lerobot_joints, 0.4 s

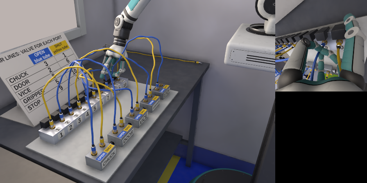R joints -5 56 86 37 38 137, 672 151 947, 6 38 -92, -94 -30 -19, 0, tips 0 -8 133, 90 -29 145, 4 3 131, -6 8 132, -90 -28 145. Torso joints 840. Base. Camera 51 1040 1442, 42 -77 -47, -88 -47 -1
{"j1.pos": -5.3, "j2.pos": 55.9, "j3.pos": 85.5, "j4.pos": 36.5, "j5.pos": 38.4, "j6.pos": 136.6, "grip.pos": 0, "thumb_x.pos": 0.0, "thumb_y.pos": -7.7, "thumb_z.pos": 133.1, "index_x.pos": 89.7, "index_y.pos": -28.9, "index_z.pos": 144.9, "middle_x.pos": 3.9, "middle_y.pos": 2.5, "middle_z.pos": 130.7, "ring_x.pos": -5.8, "ring_y.pos": 8.2, "ring_z.pos": 132.5, "little_x.pos": -89.5, "little_y.pos": -28.4, "little_z.pos": 144.8, "t1.pos": 840.3, "forward.pos": 0.0, "left.pos": 0.0, "turn_left.pos": 0.0}

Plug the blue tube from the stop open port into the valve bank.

{"j1.pos": -5.3, "j2.pos": 55.7, "j3.pos": 85.7, "j4.pos": 36.6, "j5.pos": 38.4, "j6.pos": 136.6, "grip.pos": 14, "thumb_x.pos": 0.0, "thumb_y.pos": -20.3, "thumb_z.pos": 132.1, "index_x.pos": 111.4, "index_y.pos": -36.2, "index_z.pos": 129.8, "middle_x.pos": 11.0, "middle_y.pos": 14.7, "middle_z.pos": 132.5, "ring_x.pos": -10.9, "ring_y.pos": 15.3, "ring_z.pos": 132.3, "little_x.pos": -112.9, "little_y.pos": -36.4, "little_z.pos": 129.6, "t1.pos": 840.4, "forward.pos": 0.0, "left.pos": 0.1, "turn_left.pos": 0.0}
